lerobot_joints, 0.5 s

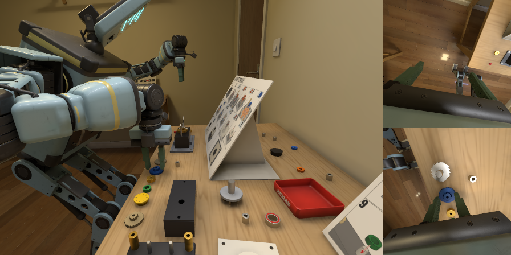R joints 108 63 -81 126 -98 90 -27, 420 -277 26, 0 0 -100, 100 -1 0, 34. L joints 136 66 -74 109 105 -114 47, 448 363 248, 0 0 -100, 0 -100 0, 110. Torso joints 307. Base. Camera 570 -757 297, -6 95 -30, 100 5 -5
{"right_j1.pos": 107.8, "right_j2.pos": 63.2, "right_j3.pos": -80.8, "right_j4.pos": 126.2, "right_j5.pos": -98.5, "right_j6.pos": 90.1, "right_j7.pos": -27.0, "right_grip.pos": 31, "left_j1.pos": 135.9, "left_j2.pos": 66.1, "left_j3.pos": -73.9, "left_j4.pos": 108.8, "left_j5.pos": 104.7, "left_j6.pos": -114.0, "left_j7.pos": 46.6, "left_grip.pos": 100, "t1.pos": 307.1, "forward.pos": 0.0, "left.pos": 0.0, "turn_left.pos": 0.0}

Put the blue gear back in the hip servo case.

{"right_j1.pos": 107.1, "right_j2.pos": 62.8, "right_j3.pos": -81.1, "right_j4.pos": 125.8, "right_j5.pos": -99.3, "right_j6.pos": 89.5, "right_j7.pos": -26.9, "right_grip.pos": 31, "left_j1.pos": 135.9, "left_j2.pos": 66.1, "left_j3.pos": -73.9, "left_j4.pos": 108.8, "left_j5.pos": 104.7, "left_j6.pos": -114.0, "left_j7.pos": 46.6, "left_grip.pos": 100, "t1.pos": 307.1, "forward.pos": 0.0, "left.pos": 0.0, "turn_left.pos": 0.0}
